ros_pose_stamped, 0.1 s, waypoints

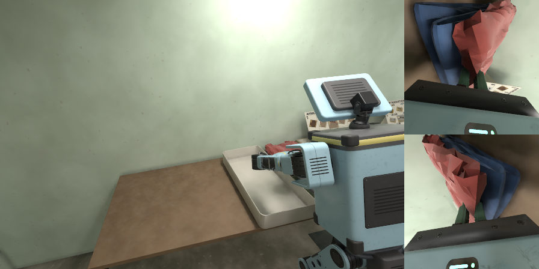R 575 -154 87, 70 51 -50, -50 -16 -85, 12. L 562 -24 88, 81 -29 -51, 52 -5 85, 10. Base. Camera -636 725 906, 91 -6 -40, -11 -99 -9
right_pose: {position: {x: 0.5752, y: -0.1540, z: 0.0873}, orientation: {x: -0.737, y: 0.456, z: -0.187, w: 0.463}}
right_gripper: {position: 0.0120}
left_pose: {position: {x: 0.5620, y: -0.0237, z: 0.0878}, orientation: {x: 0.677, y: 0.543, z: 0.258, w: 0.424}}
left_gripper: {position: 0.0103}
base: {forward: 0.0000, left: 0.0000, turn_left: 0.000}

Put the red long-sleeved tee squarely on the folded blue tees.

right_pose: {position: {x: 0.5746, y: -0.1551, z: 0.0872}, orientation: {x: -0.737, y: 0.455, z: -0.185, w: 0.464}}
right_gripper: {position: 0.0086}
left_pose: {position: {x: 0.5614, y: -0.0233, z: 0.0876}, orientation: {x: 0.678, y: 0.544, z: 0.258, w: 0.422}}
left_gripper: {position: 0.0069}
base: {forward: -0.0007, left: -0.0001, turn_left: 0.000}
